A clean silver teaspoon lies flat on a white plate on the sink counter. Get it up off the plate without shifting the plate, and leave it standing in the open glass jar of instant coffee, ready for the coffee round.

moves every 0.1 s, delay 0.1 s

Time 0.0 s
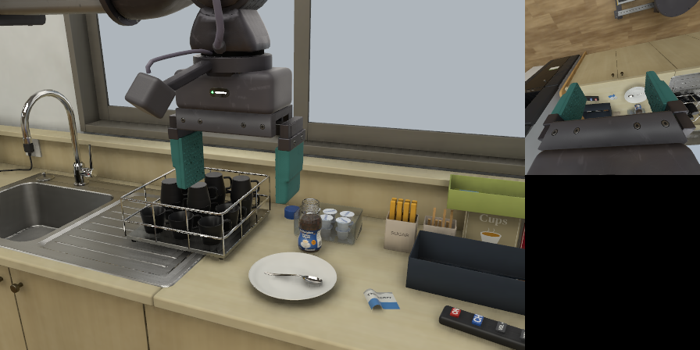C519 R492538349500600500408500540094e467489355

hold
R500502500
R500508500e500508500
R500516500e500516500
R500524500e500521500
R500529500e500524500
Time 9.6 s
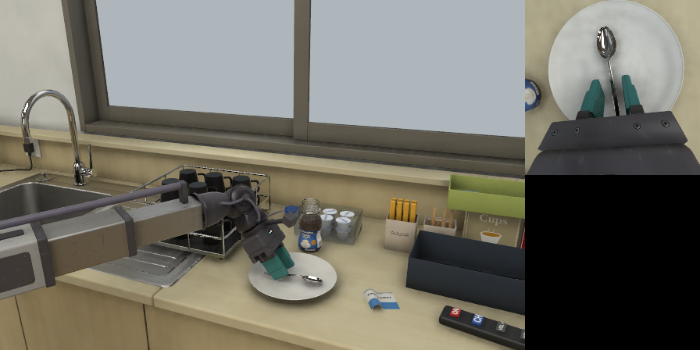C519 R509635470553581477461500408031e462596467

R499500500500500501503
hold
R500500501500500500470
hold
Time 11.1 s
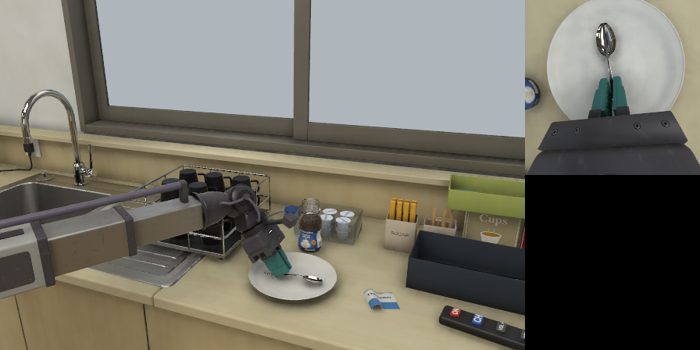C519 R508635470552582477461500408007e462595467

R500482500e500482499
R500476500e499478500
R500471500e498476500
R500470500e497476500
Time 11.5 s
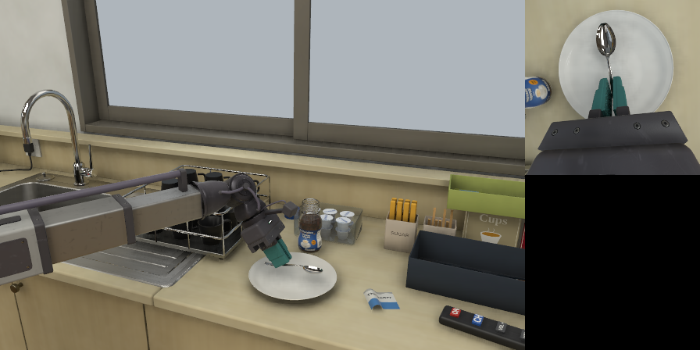C519 R508628470553582477461500408007e462589467

R500470500e498476500
R500472500e499476500
R500471500e499476500
R500472500e499476499
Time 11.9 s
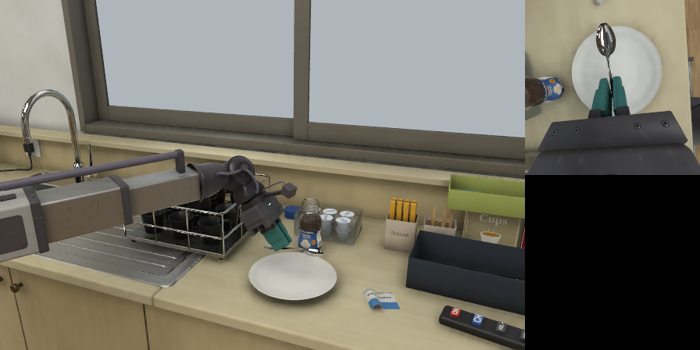C519 R508617470554581477461500408007e461579468

R500471500e499476500
R500471499e499476499
R500471499e499476499
R500471500e499476500
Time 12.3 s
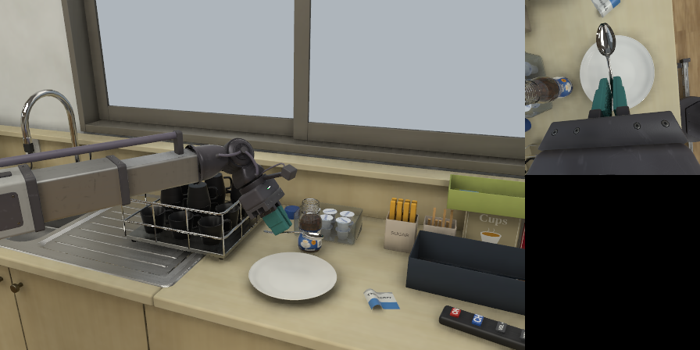C519 R508607470554581477461500408007e461569468

R500471500e499476500
R500472500e500476500
R500472500e500476500
R500474500e501476500
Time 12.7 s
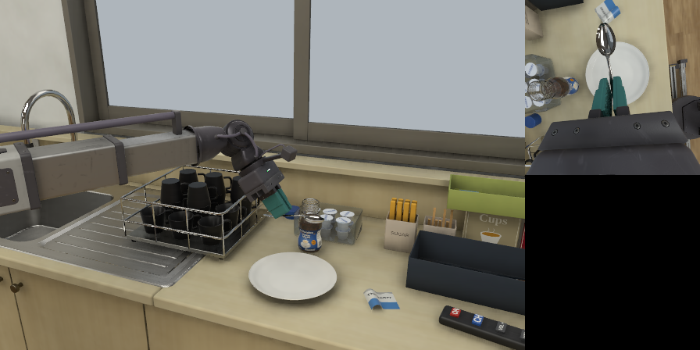C519 R508597470554581477461500408007e461559467

R500479500e502477499
R500486500e502485499
hold
hold
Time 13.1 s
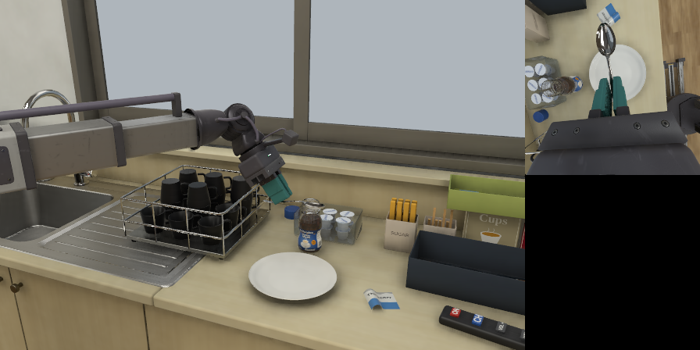C519 R508590470552582477461500408007e462550467

R500501501501500500500
R502500503504503498500
R503500507509507497500
R505501512516512495500
